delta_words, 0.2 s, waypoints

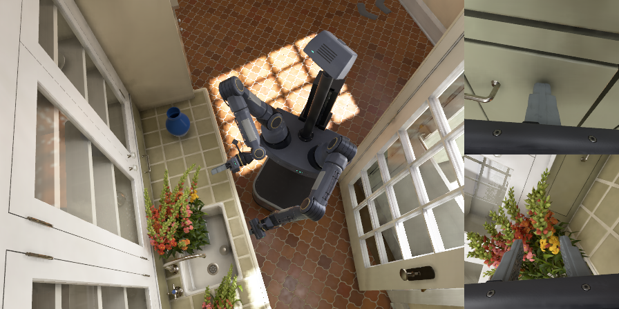R -138 1270 518, -92 18 -34, -2 87 50, 46. L -9 1742 301, -83 42 -36, -39 0 92, 0. Camera 2443, -4 90 43, 100 4 0

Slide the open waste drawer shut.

R left 14 down 3 near 7 tipaway 0 L right 16 up 4 away 4 tipaway 0 open 1
